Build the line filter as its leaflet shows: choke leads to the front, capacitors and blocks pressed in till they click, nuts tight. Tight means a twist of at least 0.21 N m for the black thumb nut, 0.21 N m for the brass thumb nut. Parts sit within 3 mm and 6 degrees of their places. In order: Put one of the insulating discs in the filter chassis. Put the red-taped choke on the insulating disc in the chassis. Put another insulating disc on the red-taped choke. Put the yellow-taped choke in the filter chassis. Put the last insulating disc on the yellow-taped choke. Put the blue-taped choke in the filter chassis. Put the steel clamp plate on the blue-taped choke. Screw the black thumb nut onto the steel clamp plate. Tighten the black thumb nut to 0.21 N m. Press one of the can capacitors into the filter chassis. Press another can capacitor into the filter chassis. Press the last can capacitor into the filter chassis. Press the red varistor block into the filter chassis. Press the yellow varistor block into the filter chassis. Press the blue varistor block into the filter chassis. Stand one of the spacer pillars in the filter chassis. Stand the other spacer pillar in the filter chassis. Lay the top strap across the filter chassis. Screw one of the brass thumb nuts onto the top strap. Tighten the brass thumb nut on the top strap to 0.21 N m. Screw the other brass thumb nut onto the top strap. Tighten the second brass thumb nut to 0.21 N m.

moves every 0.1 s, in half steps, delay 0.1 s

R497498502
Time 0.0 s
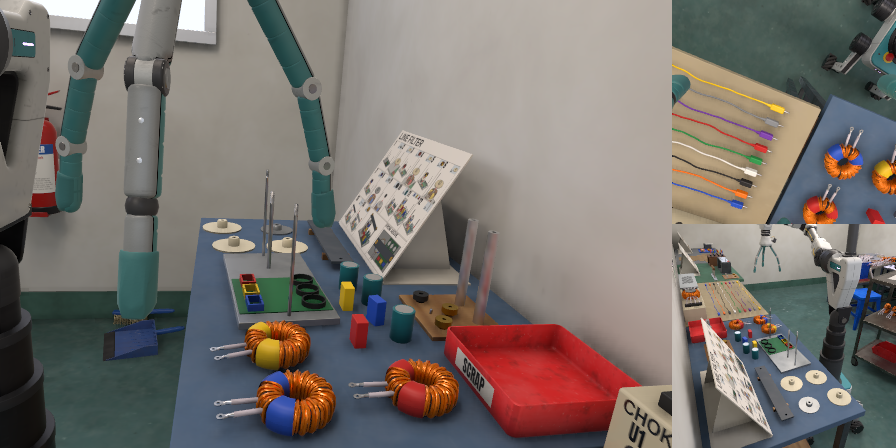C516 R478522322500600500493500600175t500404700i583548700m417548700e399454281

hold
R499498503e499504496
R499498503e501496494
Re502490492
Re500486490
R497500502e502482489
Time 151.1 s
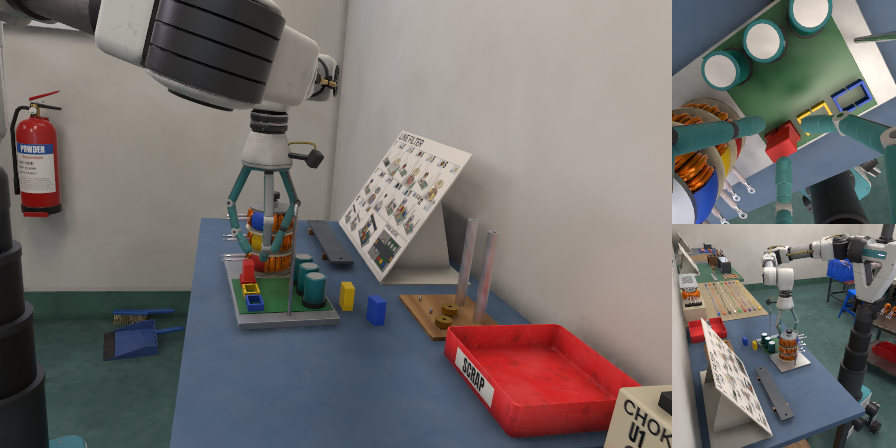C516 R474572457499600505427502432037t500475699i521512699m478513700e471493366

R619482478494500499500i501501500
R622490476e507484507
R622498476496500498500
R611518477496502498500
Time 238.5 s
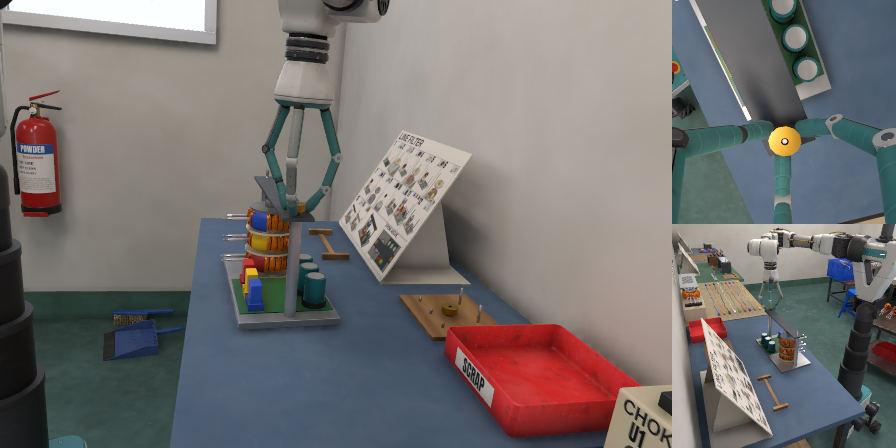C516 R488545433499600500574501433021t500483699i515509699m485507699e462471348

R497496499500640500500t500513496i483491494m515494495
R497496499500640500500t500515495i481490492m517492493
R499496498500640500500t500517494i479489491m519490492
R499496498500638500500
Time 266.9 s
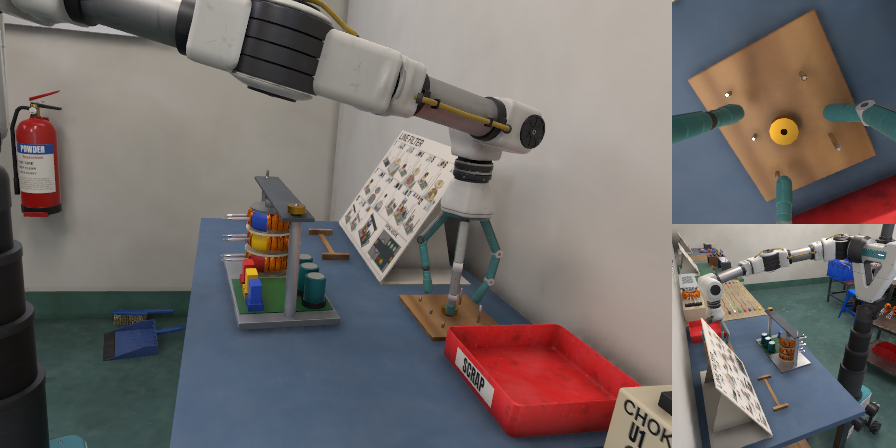C516 R556583448499600499570500428079t500454699i540522699m461523699e482492400

R497518499t500508500i493496500m507496500
R497524499t500512500i490494500m510494500
R498522501t500512500i490494500m510494500
R497514502t500511500i490495500m510494500
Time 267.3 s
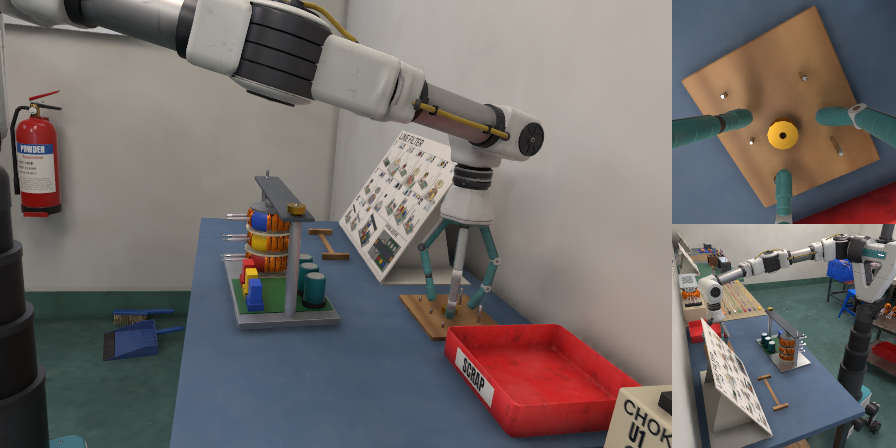C516 R556586448499600499570500428059t500464699i532518699m469518699e481493401

Rt500511500i490495500m510494500
Rt500511500i490495500m510494500
Rt500511500i490494500m510494500
Rt500511500i490494500m510494500
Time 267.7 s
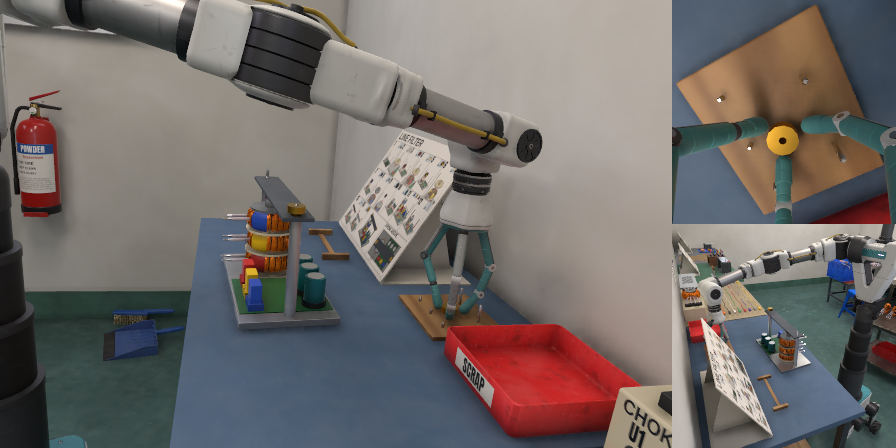C516 R556588448499600500570500428030t500479699i519511699m481511700e481494402

R497494499t500501500i499499500m502499500
R496478498t500504498i494496497m507496497
R493460497500496500500t500509496i487493494m514492494
R477436509502482499500t500512496i483491494m517490493
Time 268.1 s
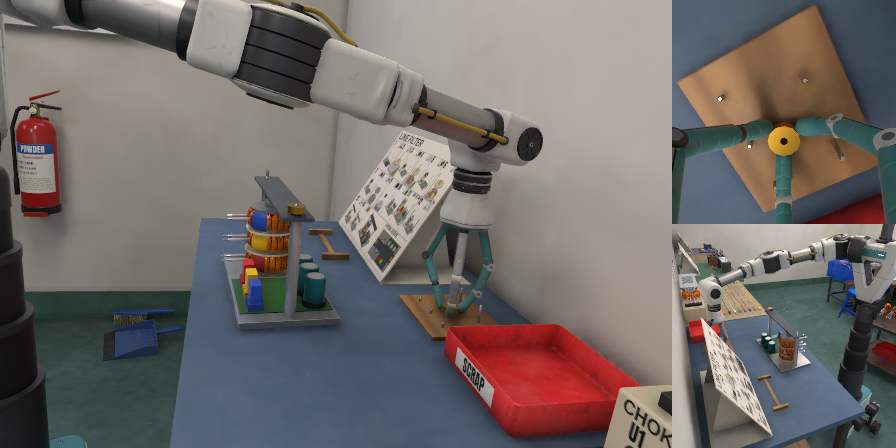C516 R556586448499600499570500428023t500482699i516509699m485509700e481494402

R454424522502462499500i484492494
R428420540500438500500
R410422553500420500500
R397422562498410501500
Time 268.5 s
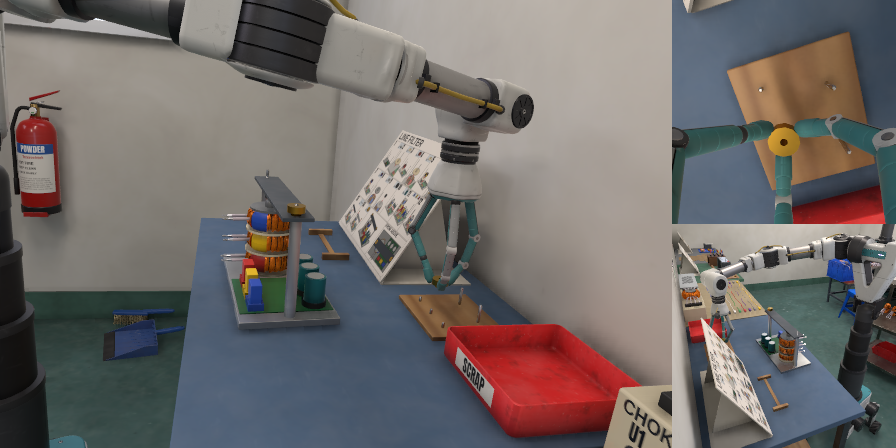C516 R549575452500600500585500447021t500483698i515508699m485508699e481489394

R392422565498408501500
R388424566499412503500
R383428567499416503500
R381430568501420502500
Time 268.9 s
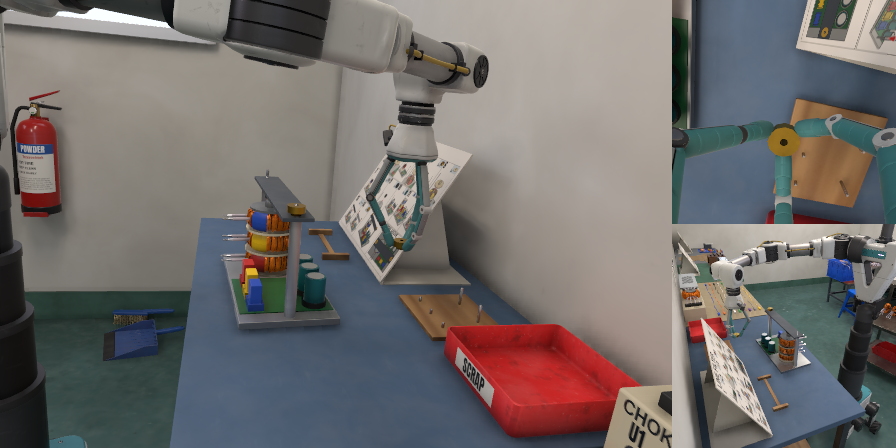C516 R531563462500600499600500496021t500483698i515508699m485508699e481483389

R380430569501424502500
R381430568499428503500
R383430567498428501500
R383432567498428501500
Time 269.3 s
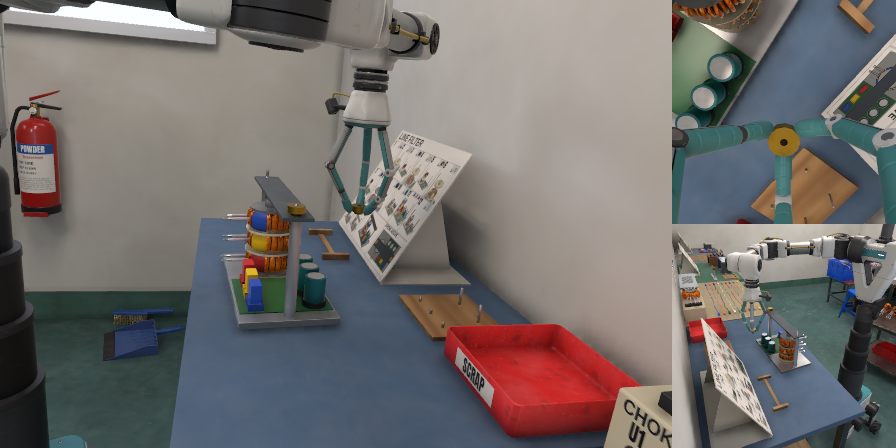C516 R512552474500600500592500539021t500483698i515508699m485508699e482479389

R381434568500428500500
R379438567499430503500i485493495m517490493
R379440564499430503500e507472549
R382446565498428501500
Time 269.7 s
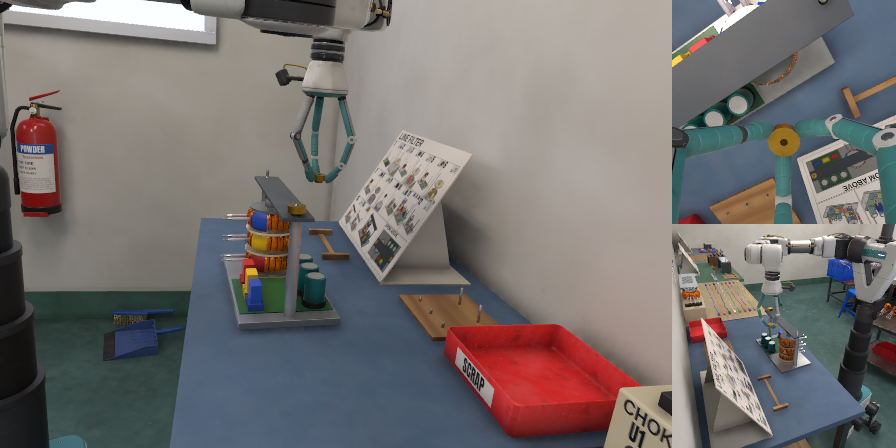C516 R493541485501600500569500573021t500483698i515508699m485508699e483476396

R385452563500426500500
R396474560500430500500
R413496553501440502500
R442520536499460503500
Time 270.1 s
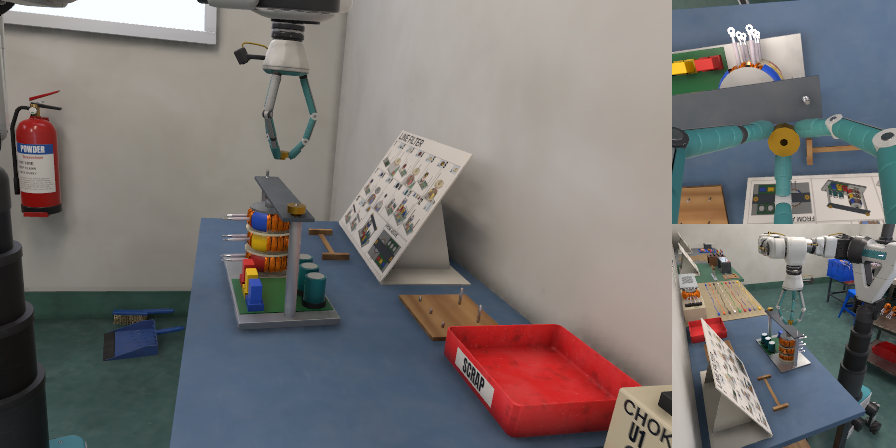C516 R475535495501600500534500594021t500483698i515508699m485508699e484471406

R468530520501478502500
R489524508500490500500
hold
hold
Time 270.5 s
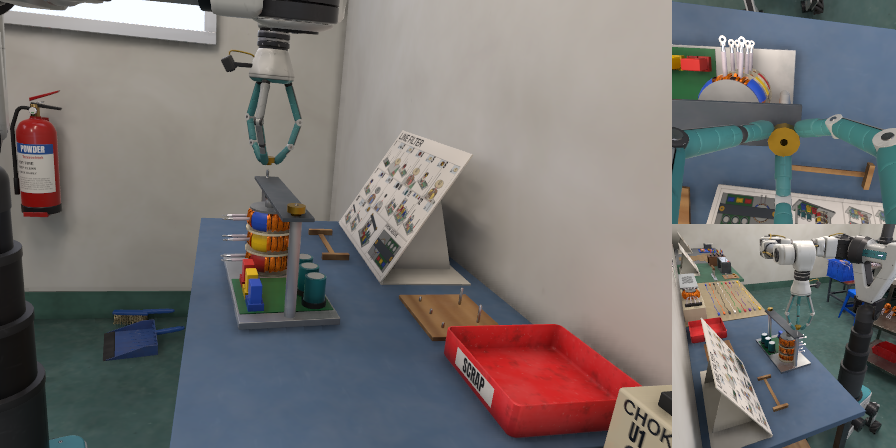C516 R470539499501600500520500598021t500483698i515508699m485508699e484473412

R496500501
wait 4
R498498501
hold
hold
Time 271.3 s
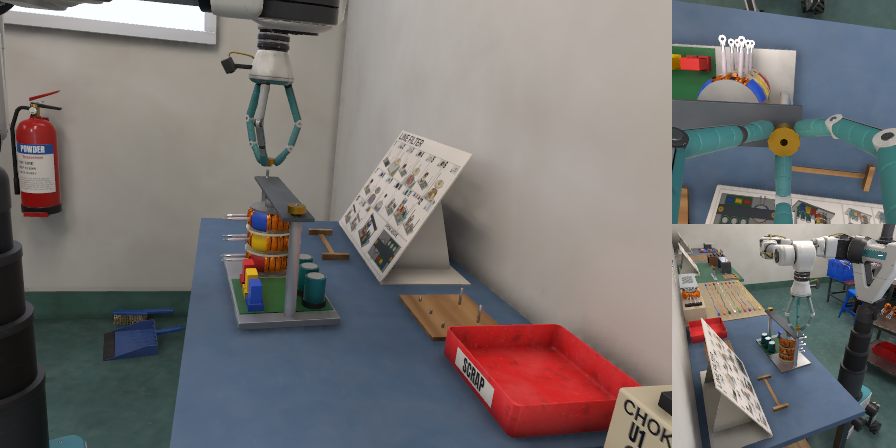C516 R470539499500600500520500598021t500483698i515508699m485508699e484474412

hold
R496500501
R497502502
R498504504
R499506506
R498508504
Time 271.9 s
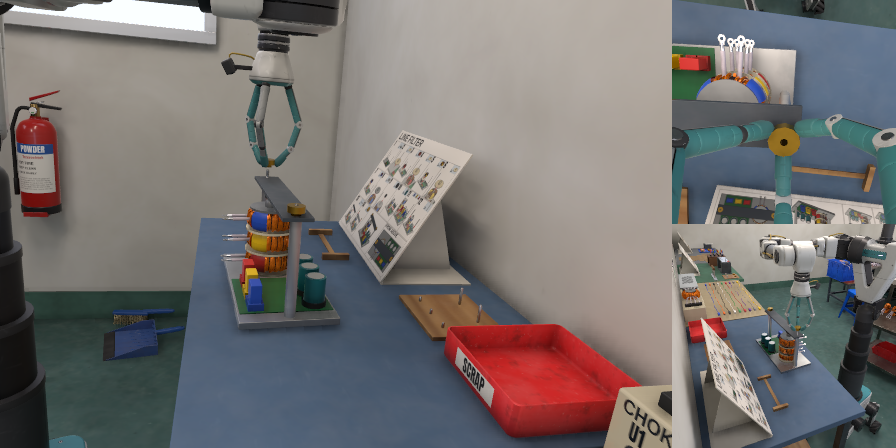C516 R470540499500600500520500598021t500483698i515508699m485508699e484474412

R498510504
R497508502
R497508502
R497508502
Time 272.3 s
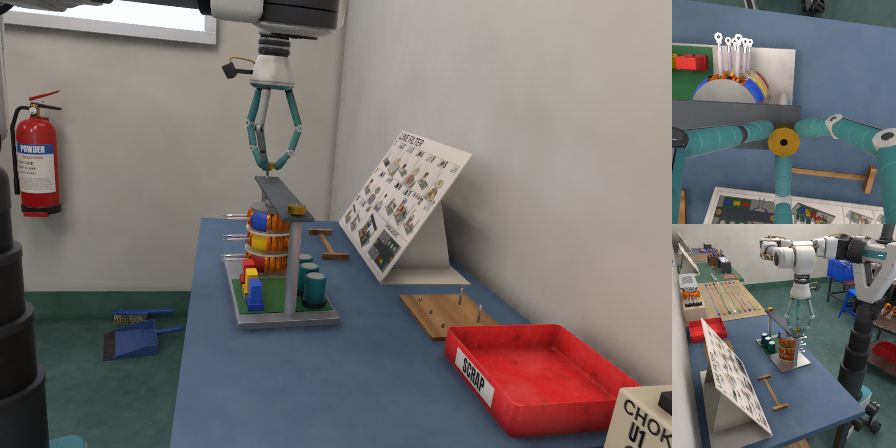C516 R470542499500600500520500598021t500483698i515508699m485508699e484475412

R497510502
R498510501
R498510501i486494495m518491492
R497508499
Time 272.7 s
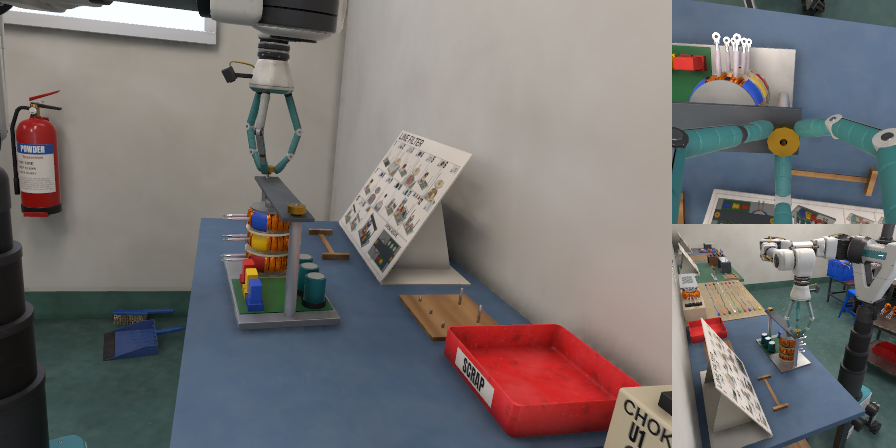C516 R470543499500600500520500598021t500483699i515508699m484508699e484476412

hold
hold
R498500501500544500500t500513495i483493494m520490492
R498500501500588500500t500515495i481492493m522489491
